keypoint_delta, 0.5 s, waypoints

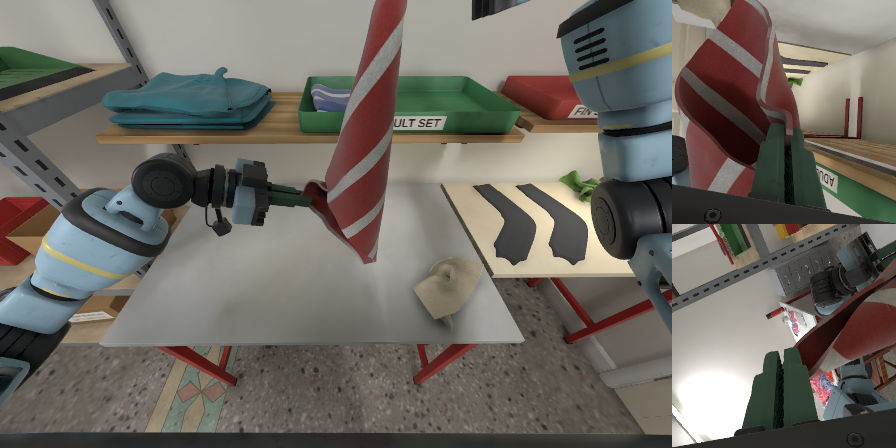R 68 -11 328, -95 31 -5, 31 94 -16, 3. L -62 272 331, 87 40 28, -24 -15 96, 3. Base. Head 0 46. Camera 1300, 0 72 70, 100 0 0

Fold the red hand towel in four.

R497527476505512540508518529 L451455481473538512470541521 B500500500 E500500
